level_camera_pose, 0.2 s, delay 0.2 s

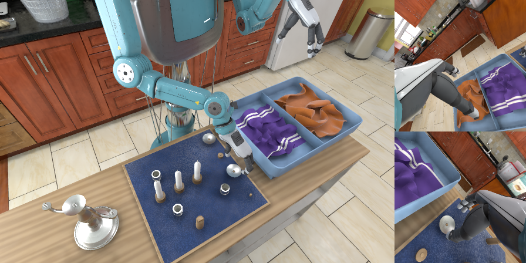R 145 628 411, 0 100 0, 65 0 -76, 67, tips 15 6 125, 24 88 126, 6 88 126. L 317 341 659, 0 100 0, -70 0 72, 96, tips 15 12 123, 21 -106 124, 4 -106 125. Base. Camera 713, 1 75 66, 100 -2 0
R536657353500600500565500424067t500500500i500500500m500500500 L579585415500600500430500572096t500500500i500500500m500500500 B500500500

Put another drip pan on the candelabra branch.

R536663352500600500566500424064t500503500m500498500
